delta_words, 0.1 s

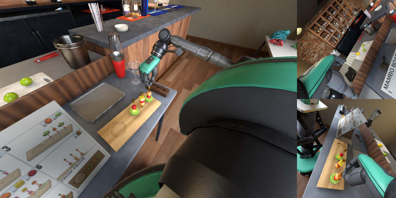R 15 355 427, 5 100 -5, -81 1 -58, 0, tips 15 41 123, 17 52 124, 6 43 71, -10 40 63, -21 40 57. L -514 54 -146, -31 93 18, 41 31 -86, 96, tips 15 12 123, 21 -106 124, 4 -106 125, -13 -107 122, -28 -104 102. Base. Head -43 46. Camera 508, 2 74 67, 100 -3 0

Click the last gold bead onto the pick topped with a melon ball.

R down 2 open 1t501507498i501493498m500500497r500500497l501501498 L right 0 B500500500
